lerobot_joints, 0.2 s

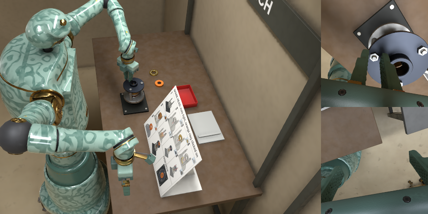R joints 12 129 -16 115 147 -82 34, 330 -465 319, 0 0 -100, 0 -100 0, 110. L joints 112 50 -122 128 111 -81 145, 357 211 160, 0 0 -100, 71 -70 0, 20. Torso joints 394. Base. Camera 347 -1014 1290, 10 66 -74, 99 -10 5
{"right_j1.pos": 11.6, "right_j2.pos": 128.8, "right_j3.pos": -16.5, "right_j4.pos": 115.0, "right_j5.pos": 147.0, "right_j6.pos": -81.5, "right_j7.pos": 33.6, "right_grip.pos": 100, "left_j1.pos": 111.7, "left_j2.pos": 49.7, "left_j3.pos": -121.9, "left_j4.pos": 128.4, "left_j5.pos": 110.5, "left_j6.pos": -81.3, "left_j7.pos": 144.6, "left_grip.pos": 18, "t1.pos": 393.7, "forward.pos": 0.0, "left.pos": 0.0, "turn_left.pos": 0.0}

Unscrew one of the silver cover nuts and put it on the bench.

{"right_j1.pos": 11.5, "right_j2.pos": 128.9, "right_j3.pos": -16.4, "right_j4.pos": 115.0, "right_j5.pos": 147.0, "right_j6.pos": -81.5, "right_j7.pos": 33.6, "right_grip.pos": 100, "left_j1.pos": 110.5, "left_j2.pos": 50.1, "left_j3.pos": -120.4, "left_j4.pos": 128.3, "left_j5.pos": 110.6, "left_j6.pos": -82.5, "left_j7.pos": 132.3, "left_grip.pos": 18, "t1.pos": 393.8, "forward.pos": 0.0, "left.pos": -0.1, "turn_left.pos": 0.0}
